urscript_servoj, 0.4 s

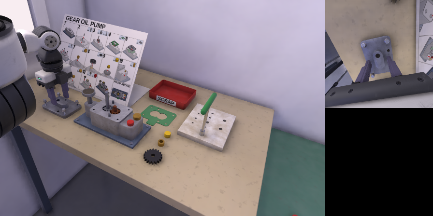R joints -100 85 95 116 97 88 -107, 570 291 46, 0 1 -100, 100 0 0, 44. Torso joints 664. Base. Camera 124 -336 517, 74 34 -58, 46 -88 7
servoj([-1.7387, 1.4755, 1.6580, 2.0212, 1.7012, 1.5334, -1.8625])
rq_move(152)
set_torso([0.664])
set_base([0.000, 0.000, 0.0000])

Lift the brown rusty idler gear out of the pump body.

servoj([-1.7099, 1.5678, 1.5411, 2.0729, 1.5662, 1.6025, -1.5408])
rq_move(170)
